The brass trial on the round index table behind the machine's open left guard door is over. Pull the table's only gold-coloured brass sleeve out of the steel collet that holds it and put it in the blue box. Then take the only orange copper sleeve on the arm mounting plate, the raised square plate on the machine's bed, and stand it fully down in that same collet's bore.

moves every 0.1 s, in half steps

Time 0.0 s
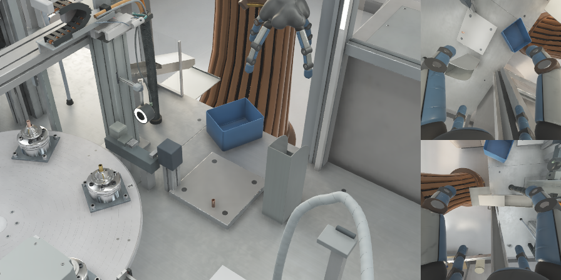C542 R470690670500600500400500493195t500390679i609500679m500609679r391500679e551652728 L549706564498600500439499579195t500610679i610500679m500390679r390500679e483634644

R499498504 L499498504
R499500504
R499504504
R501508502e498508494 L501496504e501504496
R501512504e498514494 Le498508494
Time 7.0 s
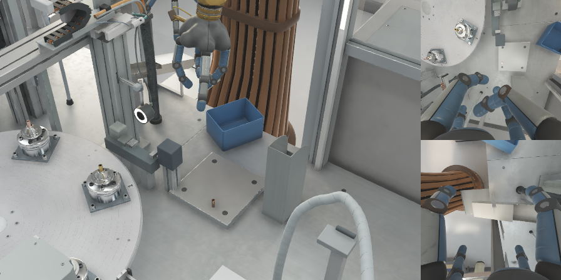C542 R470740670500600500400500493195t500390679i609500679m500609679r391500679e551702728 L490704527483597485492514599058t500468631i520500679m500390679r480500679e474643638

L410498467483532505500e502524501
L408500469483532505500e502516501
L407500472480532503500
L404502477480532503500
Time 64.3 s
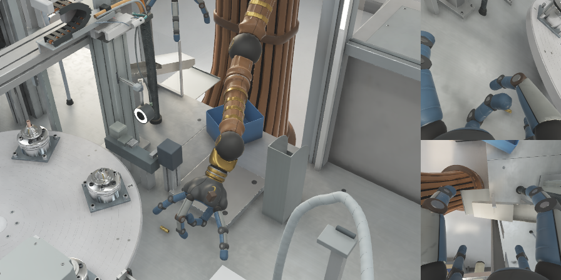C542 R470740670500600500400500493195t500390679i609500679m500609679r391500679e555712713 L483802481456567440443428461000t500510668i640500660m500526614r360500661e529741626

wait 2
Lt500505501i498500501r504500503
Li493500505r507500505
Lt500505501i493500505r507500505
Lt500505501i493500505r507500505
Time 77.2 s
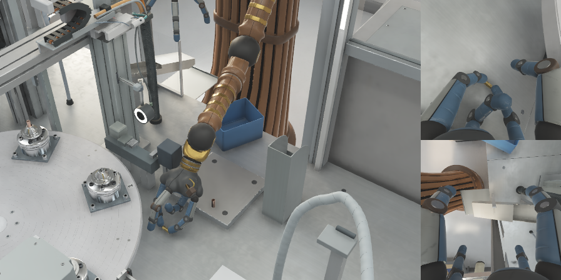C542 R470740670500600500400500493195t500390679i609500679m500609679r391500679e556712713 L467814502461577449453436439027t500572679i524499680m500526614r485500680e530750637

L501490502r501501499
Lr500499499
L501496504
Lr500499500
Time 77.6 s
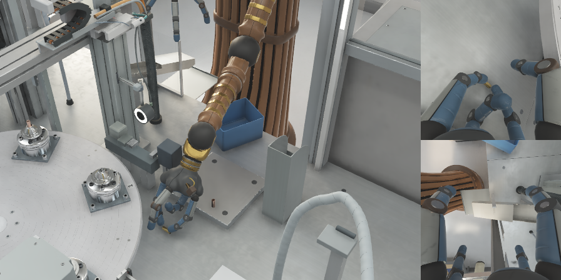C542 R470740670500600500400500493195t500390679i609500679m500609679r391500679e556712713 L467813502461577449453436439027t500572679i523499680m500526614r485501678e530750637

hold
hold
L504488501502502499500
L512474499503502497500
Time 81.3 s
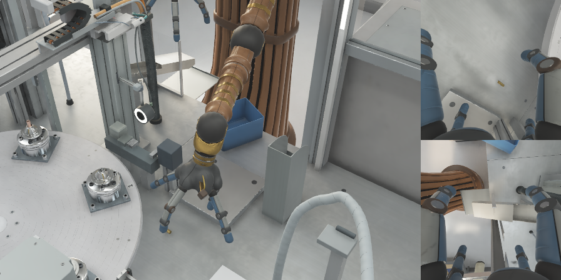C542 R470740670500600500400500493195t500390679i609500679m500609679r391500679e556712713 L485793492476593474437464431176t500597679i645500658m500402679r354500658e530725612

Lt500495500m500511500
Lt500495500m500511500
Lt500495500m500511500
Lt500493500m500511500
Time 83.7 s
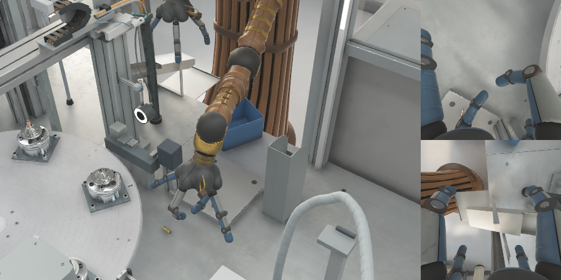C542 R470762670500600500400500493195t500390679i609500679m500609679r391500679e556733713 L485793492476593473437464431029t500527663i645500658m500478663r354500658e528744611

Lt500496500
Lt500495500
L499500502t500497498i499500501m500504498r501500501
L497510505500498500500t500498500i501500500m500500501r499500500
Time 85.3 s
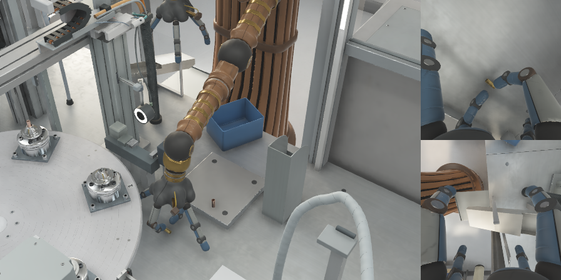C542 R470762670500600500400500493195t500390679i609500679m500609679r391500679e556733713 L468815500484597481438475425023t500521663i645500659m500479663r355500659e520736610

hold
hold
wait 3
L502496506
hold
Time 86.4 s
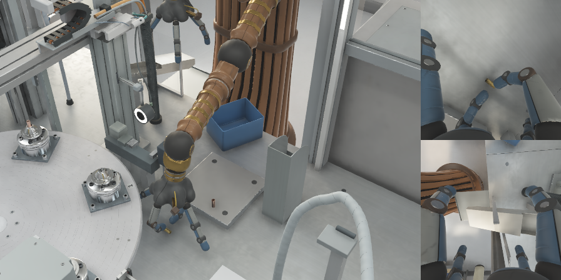C542 R470762670500600500400500493195t500390679i609500679m500609679r391500679e556733713 L468815500484597481438475426023t500521663i645500659m500479663r355500659e520737610

L497508503502500499500
L497512503
L499510504
L502510508
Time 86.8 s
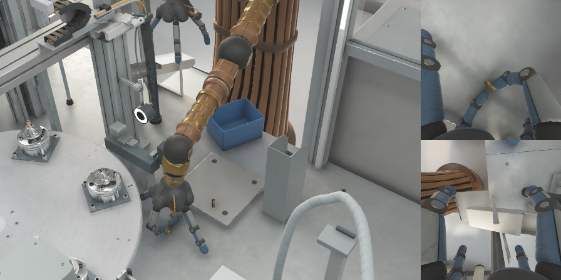C542 R470762670500600500400500493195t500390679i609500679m500609679r391500679e556733713 L467818500485597482438476425023t500521663i645500659m500479663r355500659e520732608

L502508506
L502504506
hold
hold
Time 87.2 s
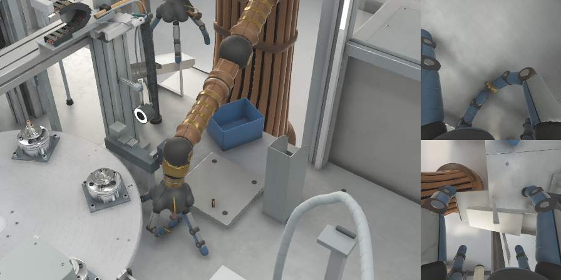C542 R470762670500600500400500493195t500390679i609500679m500609679r391500679e556733713 L467819500485597482438476425023t500521663i645500659m500479663r355500659e521731607

hold
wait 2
L502496508
hold
L502496508
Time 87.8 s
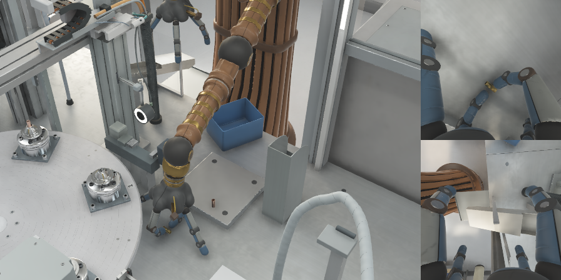C542 R470762670500600500400500493195t500390679i609500679m500609679r391500679e556733713 L467819500484597482438476425023t500521663i645500659m500479663r355500659e521732608

hold
hold
L502496506t500497500m500503500
L502498506t500495500m500505500
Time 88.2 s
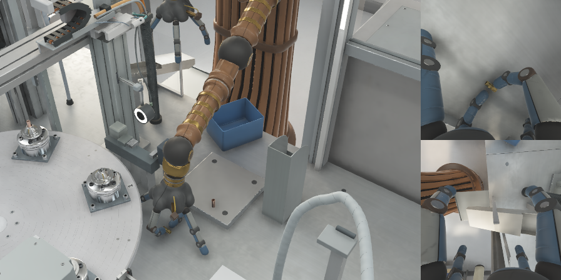C542 R470762670500600500400500493195t500390679i609500679m500609679r391500679e556733713 L467819500484597482438476425022t500521663i645500659m500479663r355500659e521733608

L502500506t500495500m500505500
Lt500495500m500505500
Lt500495500m500505500
Lt500495500m500505500
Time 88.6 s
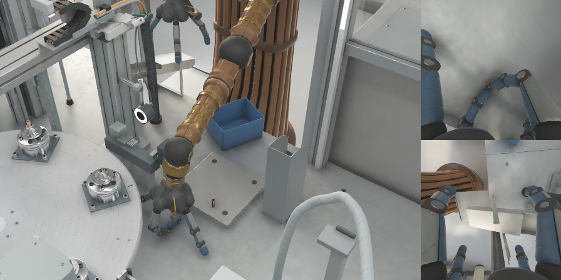C542 R470762670500600500400500493195t500390679i609500679m500609679r391500679e556733713 L468820500485597482438476425008t500514663i645500659m500486663r355500659e521732608

L502498506t500495500m500505500
Lt500501500m500505500
Lt500499499i501500499m500502498r499500499
Lt500497497i498500502m500505496r502500502
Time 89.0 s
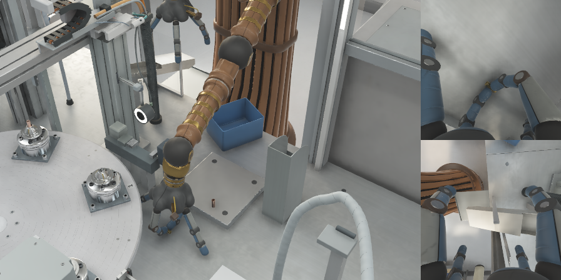C542 R470762670500600500400500493195t500390679i609500679m500609679r391500679e556733713 L468820500484597482438476425004t500513663i645500659m500489663r356500659e521732608

Lt500495497i494500505m500503496r506500505
Li492500507r508500506
Lt500496497i492500506r507500506
L502492506i495500504r504500503
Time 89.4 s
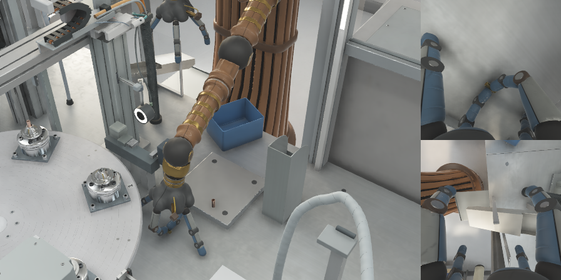C542 R470762670500600500400500493195t500390679i609500679m500609679r391500679e556733713 L467820500484597482438476425004t500512663i636500666m500488663r366500668e521732608

L502486506i497500502
L502482506i496500503r502500501
L502478508
L504474505r503500502
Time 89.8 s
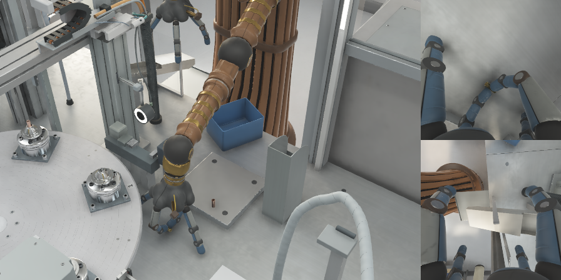C542 R470762670500600500400500493195t500390679i609500679m500609679r391500679e556733713 L468817500484597481438476425004t500512663i632500669m500488663r368500669e520735609

L507474504498500501500i500500499r505500503
L513476503
L519480501498500501500i500500499
L524480497497502503500i494500504r503500502
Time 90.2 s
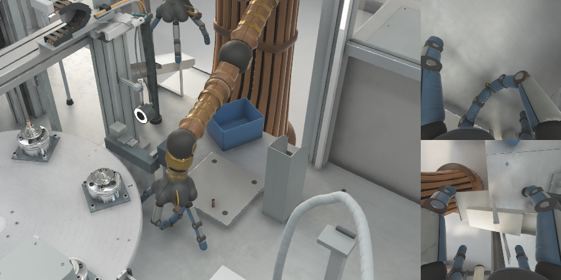C542 R470762670500600500400500493195t500390679i609500679m500609679r391500679e556733713 L470812500484597480438474426004t500512663i631500669m500488663r373500672e521739611

L527488499i492500505r503500502
L522490496
L514492498498500501500
L507494502
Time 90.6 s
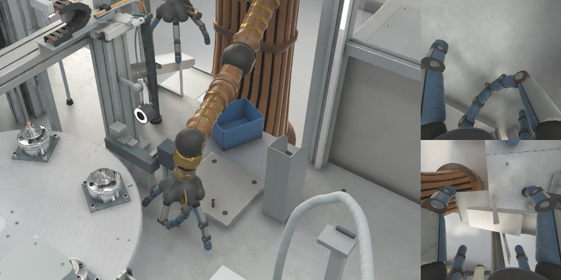C542 R470762670500600500400500493195t500390679i609500679m500609679r391500679e556733713 L475811499482596479438472427004t500512663i624500674m500488663r375500673e523742612

Li498500501r500500499
L502494501
Li498500501r501500500
Lr503500501
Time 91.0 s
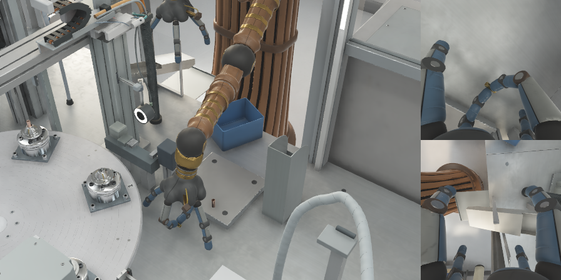C542 R470762670500600500400500493195t500390679i609500679m500609679r391500679e556733713 L475811499482596479438472427004t500512663i622500674m500488663r376500673e523743612

hold
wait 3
L499498502
hold
L499496502
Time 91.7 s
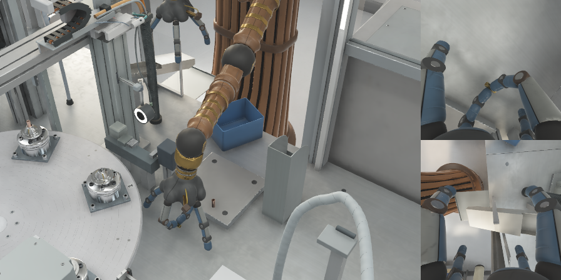C542 R470762670500600500400500493195t500390679i609500679m500609679r391500679e556733713 L475811498482596479438472427004t500512663i621500675m500488663r379500674e523742612

hold
hold
Li501500499m500504498r499500499
hold
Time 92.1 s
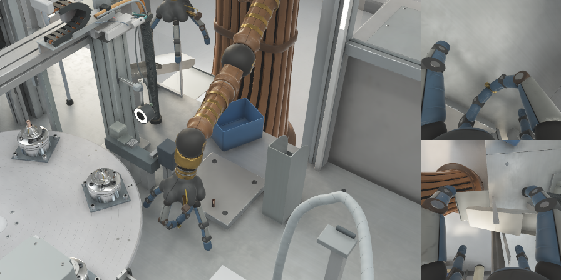C542 R470762670500600500400500493195t500390679i609500679m500609679r391500679e556733713 L475811498482596479438472427004t500512663i622500674m500488663r379500674e523742612

Lr497500498
Li501500499m500504497r497500498
Li501500499r496500498
Lr496500498
Li501500499
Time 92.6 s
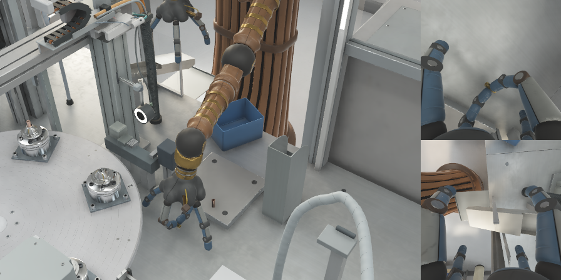C542 R470762670500600500400500493195t500390679i609500679m500609679r391500679e556733713 L475811498482596479438472427004t500511663i623500673m500488663r375500671e523742612

Li502500499
hold
hold
L506494500
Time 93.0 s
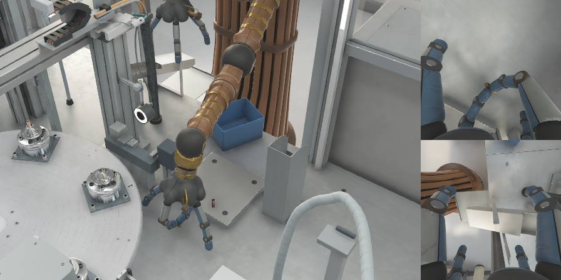C542 R470762670500600500400500493195t500390679i609500679m500609679r391500679e556733713 L475811498482596479438472427003t500511662i625500672m500488663r373500671e523742612

L514492498
L523486494499502502500
L530482489497504503500
L536480486495504504500
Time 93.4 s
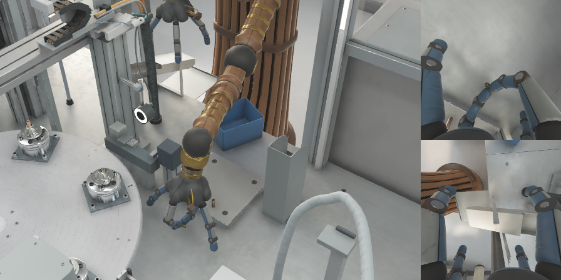C542 R470762670500600500400500493195t500390679i609500679m500609679r391500679e556733713 L480808496481596478437471428003t500511662i625500672m500488663r373500671e525743612

L534482486495504504500
L527486492497502503500
L515490496
L506494500
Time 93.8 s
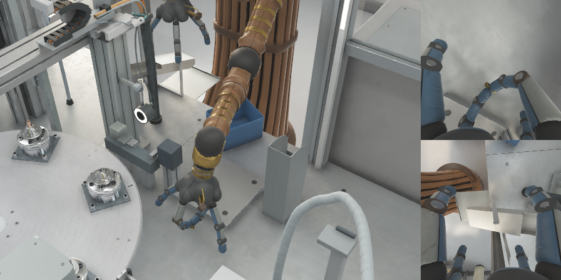C542 R470762670500600500400500493195t500390679i609500679m500609679r391500679e556733713 L485806493478595476437468430004t500511662i625500672m500488663r373500671e528745611

hold
hold
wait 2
L501494504
Re498498501 L501490504e506486492
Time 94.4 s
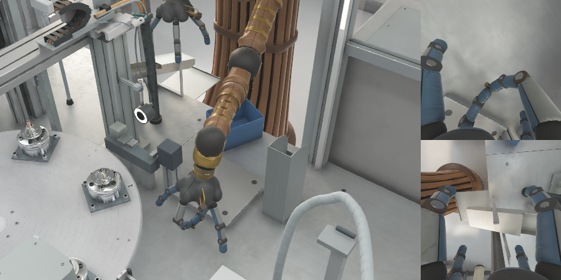C542 R470762670500600500400500493195t500390679i609500679m500609679r391500679e556733713 L486806493478595476437468430004t500511662i625500672m500488663r373500671e528745611

R501500504 L499486502e506478492
Re497494505 L501482502e502474493
R499502502e497492505 L501478504e501472496
Re498488507 L499472504e501468496
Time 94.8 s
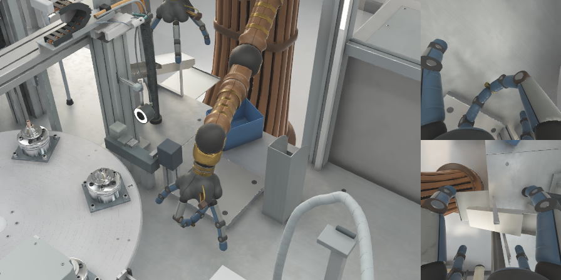C542 R470762670500600500400500493195t500390679i609500679m500609679r391500679e556732714 L486802493478595476437468430004t500511662i625500672m500488663r373500671e529742611

Re498486509 L499468504e502464493
Re497484511 L501466504e502460493
Re497482513 L501462504e500456494
Re497480513 L499460502e500452494
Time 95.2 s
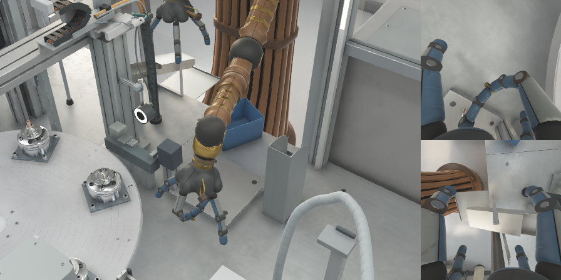C542 R470762670500600500400500493195t500390679i609500679m500609679r391500679e556728717 L486795493478595476437468430004t500511662i625500672m500488663r373500671e529735611

Re497480513 L499458502e500452494
Re497478513 L501456504e500452494
Re498476515 L501454504e500452494
Re497476513 L499452504e500450494
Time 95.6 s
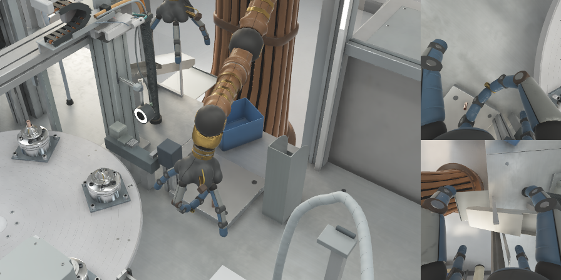C542 R470762670500600500400500493195t500390679i609500679m500609679r391500679e556724721 L485786493478595476437468430004t500511662i625500672m500488663r373500671e529726611

Re496476514 L499452504e500450494
Re496474514 L501452504e500448494
Re497472513 L501454502e500448494
Re497474511 L499454502e500450494
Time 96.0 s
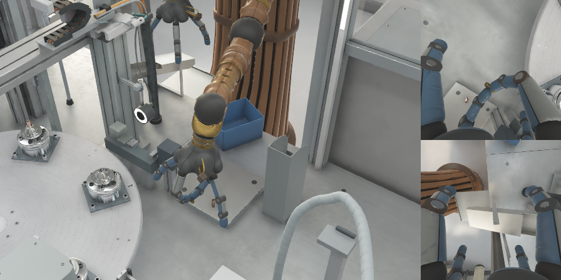C542 R470762670500600500400500493195t500390679i609500679m500609679r391500679e555718725 L485777493478595476437467430004t500511662i625500672m500488663r373500671e529717611

Re497476511 L499456504e500452494
Re497474511 L501456504e500452494
Re496472509 L501460504e500452494
Re496472509 L499462504e502452493
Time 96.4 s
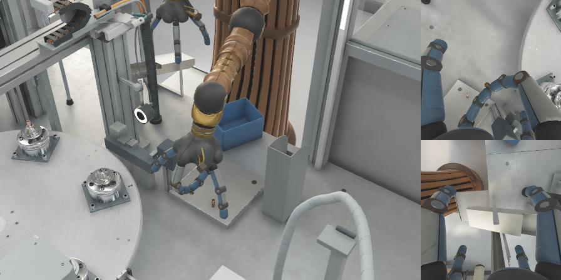C542 R470762670500600500400500493195t500390679i609500679m500609679r391500679e555712728 L486768493478595476437468430004t500511662i625500672m500488663r373500671e529708611

Re494472510 L499466504e502452493
Re496476507 L501468504e502456493
R499496504e495482505 L501472504e500464494
Re496486501 L501478504e500472494
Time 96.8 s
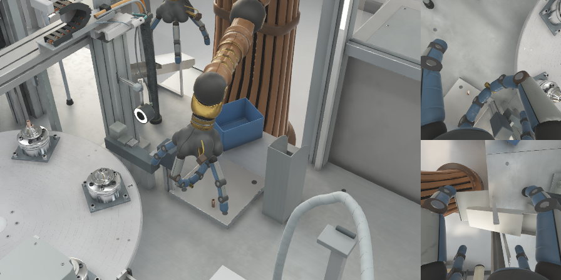C542 R470762670500600500400500493195t500390679i609500679m500609679r391500679e554707730 L486762493478595476437468430004t500511662i625500672m500488663r373500671e529701611

L499482504e500476494
L499484504e500480494
hold
hold
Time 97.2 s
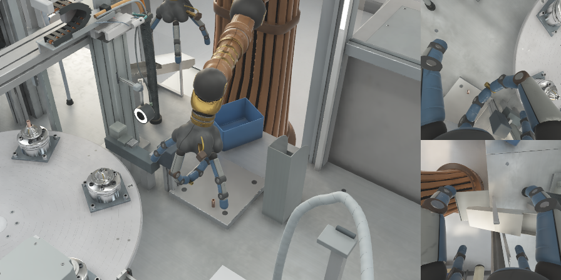C542 R470762670500600500400500493195t500390679i609500679m500609679r391500679e554705731 L485759493478595476437468430004t500511662i625500672m500488663r373500671e529698611

hold
hold
L502494514498502501500i503500498r497500498
L506492528496504501500
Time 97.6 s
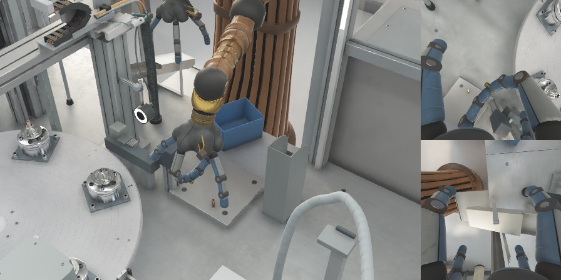C542 R470762670500600500400500493195t500390679i609500679m500609679r391500679e554705731 L486759495478594475436467431004t500511662i626500671m500488663r372500670e529700612

L510492549494506502500r497500498
L515492569492508500500i503500498r497500498
L519494584490510501500i503500498r497500498
L519494592490512501500i503500498r497500498
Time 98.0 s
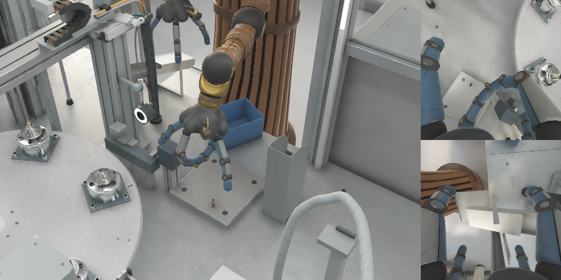C542 R470762670500600500400500493195t500390679i609500679m500609679r391500679e554705731 L489757510475592470432461438004t500511662i629500669m500488663r369500668e531718626

L522496595491512498500
L522498595491514496500
L522500595493516496500
L523502597494518493500
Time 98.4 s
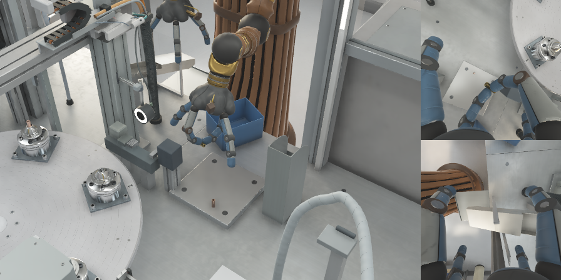C542 R470762670500600500400500493195t500390679i609500679m500609679r391500679e554705731 L494757530474590465425458448004t500511662i631500668m500488663r368500667e537734645

L525504597494520493500
L525508597495520491500
L527512596497520488500
L526514594499522488500
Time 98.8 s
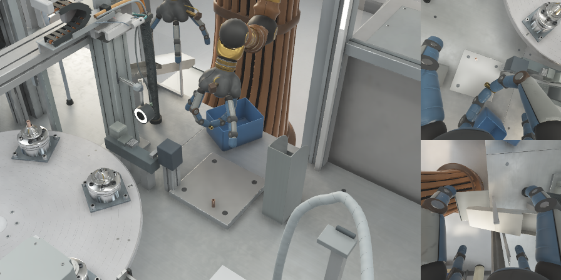C542 R470762670500600500400500493195t500390679i609500679m500609679r391500679e554705731 L500759550475590465416462462004t500511662i631500668m500488663r368500667e546744661

L526520592501522487500
L528524592503522487500
L529530589504522484500
L530536587506522484500
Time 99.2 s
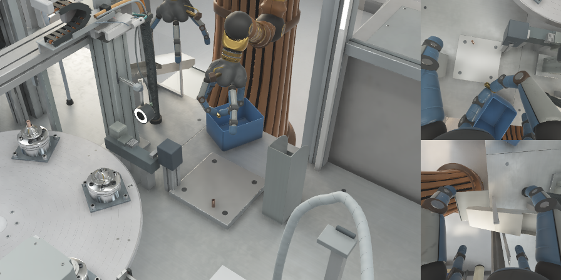C542 R470762670500600500400500493195t500390679i609500679m500609679r391500679e554705731 L506765570479593469407471477004t500511662i631500668m500488663r368500667e554749675

L531542583508520485500
L531546581508520485500
L530550579511518487500
L530550579511516487500
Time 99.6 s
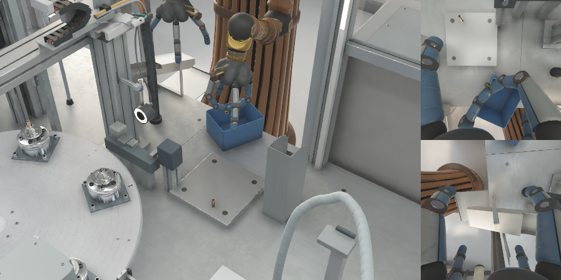C542 R470762670500600500400500493195t500390679i609500679m500609679r391500679e554705731 L514775587485596477402482489004t500511662i631500668m500488663r368500667e562752688

L530548579513514486500
L530548579513514486500
L529544573513512488500
L525540566512510490500
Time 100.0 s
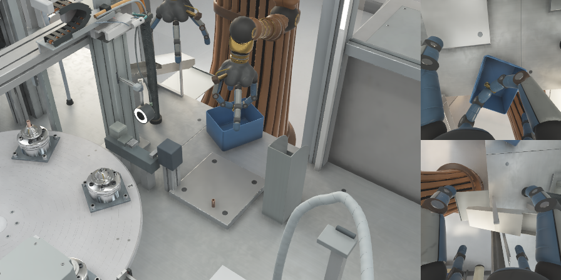C542 R470762670500600500400500493195t500390679i609500679m500609679r391500679e554705730 L520786604492599487400492498004t500511662i631500668m500488663r368500667e570753698

L518528549509508493500
L511516530507504496500
L504506515
L500502506
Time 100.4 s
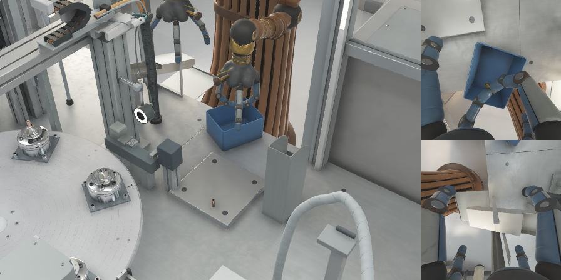C542 R470762670500600500400500493195t500390679i609500679m500609679r391500679e554705730 L523789609494599491400494500004t500511662i631500668m500488663r368500667e573752703

hold
L499498504
hold
hold
hold
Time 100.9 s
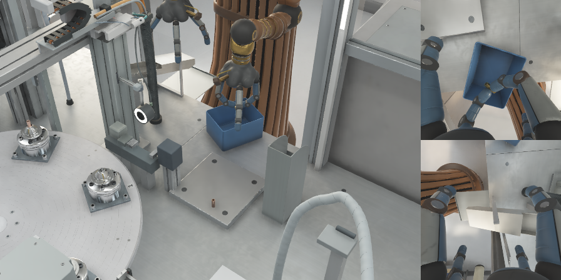C542 R470762670500600500400500493195t500390679i609500679m500609679r391500679e554705730 L522789609494599491400494500004t500511662i631500668m500488663r368500667e573752703

hold
hold
hold
L500500500
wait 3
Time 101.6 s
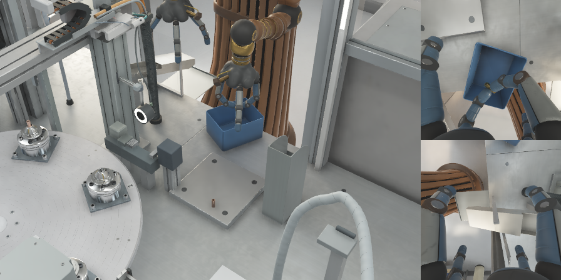C542 R470762670500600500400500493195t500390679i609500679m500609679r391500679e554705730 L523790609494599491400494500004t500511662i631500668m500488663r368500667e573752703

L497506503501500498500
L497516503505498495500
L496530501510494493500
L496540499514492492500
